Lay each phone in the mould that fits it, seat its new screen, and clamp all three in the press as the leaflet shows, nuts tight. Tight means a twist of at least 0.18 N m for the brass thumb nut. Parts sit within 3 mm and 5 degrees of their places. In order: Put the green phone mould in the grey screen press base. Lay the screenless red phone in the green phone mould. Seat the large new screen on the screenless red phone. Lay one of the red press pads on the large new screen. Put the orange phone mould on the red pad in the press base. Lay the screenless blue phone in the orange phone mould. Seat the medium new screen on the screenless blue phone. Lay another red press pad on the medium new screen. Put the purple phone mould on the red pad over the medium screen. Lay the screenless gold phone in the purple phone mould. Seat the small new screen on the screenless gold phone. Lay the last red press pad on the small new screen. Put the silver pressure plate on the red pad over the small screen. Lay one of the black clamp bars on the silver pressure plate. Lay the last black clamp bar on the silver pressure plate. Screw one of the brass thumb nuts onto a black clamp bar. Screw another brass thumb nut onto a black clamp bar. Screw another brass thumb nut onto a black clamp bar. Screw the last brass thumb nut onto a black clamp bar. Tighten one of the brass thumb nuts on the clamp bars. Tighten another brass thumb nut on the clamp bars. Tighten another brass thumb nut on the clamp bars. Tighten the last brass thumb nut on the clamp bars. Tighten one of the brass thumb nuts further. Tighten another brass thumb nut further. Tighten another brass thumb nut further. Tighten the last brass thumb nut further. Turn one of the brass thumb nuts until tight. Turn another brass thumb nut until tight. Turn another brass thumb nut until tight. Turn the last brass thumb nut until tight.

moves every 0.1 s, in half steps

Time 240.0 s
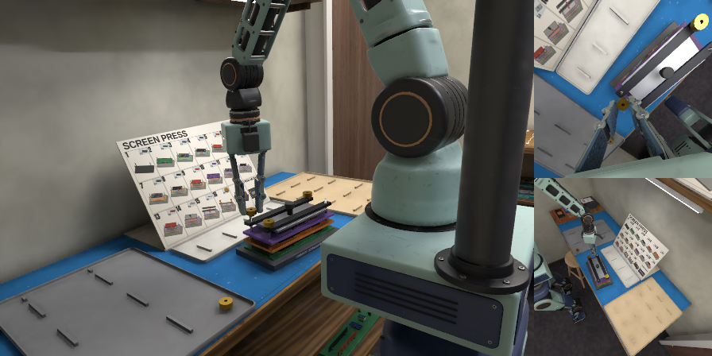C516 R489574452499600502596500527025e529437413

R499502507
R498502510
R496502511
R496502511
R498502510
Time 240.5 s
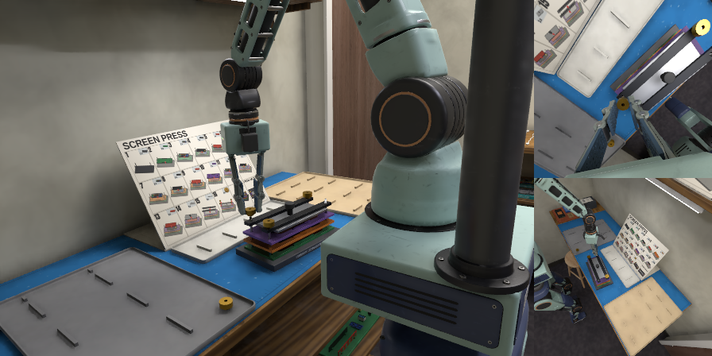C516 R488574455499600502596500527025e528438414

R499502512
R498504510
R500506504
R500510500
R499510498
